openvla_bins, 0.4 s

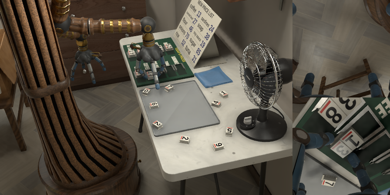R 28 -118 1869, 8 81 58, 97 -18 13, 44, tips 0 -32 179, 143 0 159, 0 32 179, -143 0 159. L -380 -157 2334, 8 81 58, 44 50 -75, 195, tips 0 110 179, 110 0 179, 0 -110 179, -110 0 179. Base. Camera 1774, -8 -81 -58

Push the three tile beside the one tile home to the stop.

130 138 112 128 128 128 58 128 128 128 128 128 128 128 128 128 127 128 127 128 128 128 128 128 128 255 128 128 128 128 128 128 128 128 128 128 128 128 128 128 128
